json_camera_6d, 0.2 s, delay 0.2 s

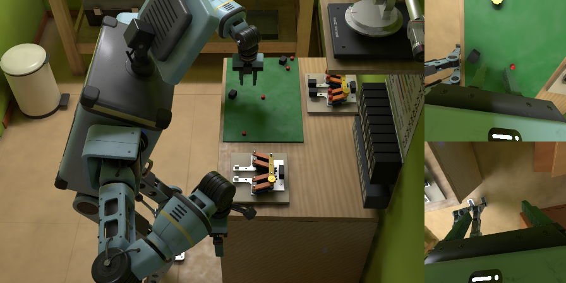R 23 251 1543, 5 64 76, -5 77 -64, 110. L 134 -225 2116, 5 65 76, 100 2 -8, 36. Base. Camera 1563, -5 -64 -76
{"right": {"position": [0.023, 0.251, 1.543], "rotation": [0.997, 0.008, -0.073, -0.053, 0.766, -0.641], "gripper": 0.110}, "left": {"position": [0.134, -0.225, 2.116], "rotation": [0.068, -0.762, 0.644, 0.996, 0.019, -0.083], "gripper": 0.036}, "base": [0.000, 0.000, 0.000]}

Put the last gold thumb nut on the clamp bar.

{"right": {"position": [0.023, 0.252, 1.543], "rotation": [0.997, 0.008, -0.073, -0.053, 0.765, -0.642], "gripper": 0.110}, "left": {"position": [0.123, -0.298, 2.192], "rotation": [-0.160, -0.750, 0.642, 0.986, -0.152, 0.067], "gripper": 0.036}, "base": [0.000, 0.000, 0.000]}
